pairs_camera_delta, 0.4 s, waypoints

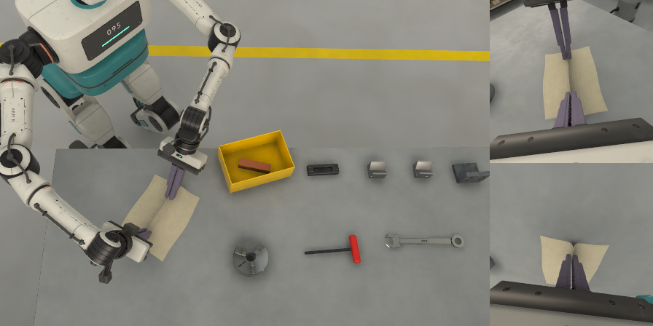R -284 202 1282, 15 2 99, -88 -45 14, 4. L -218 92 1330, -32 80 51, -88 -45 15, 3. Camera 1306, 8 -38 -92

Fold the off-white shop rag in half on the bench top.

R: position x=+10 y=-19 z=-56 rotation rx=-5.2 ry=+8.3 rz=-2.5 grip=-4 | L: position x=+13 y=-18 z=-57 rotation rx=-4.6 ry=+8.2 rz=-2.5 grip=-3
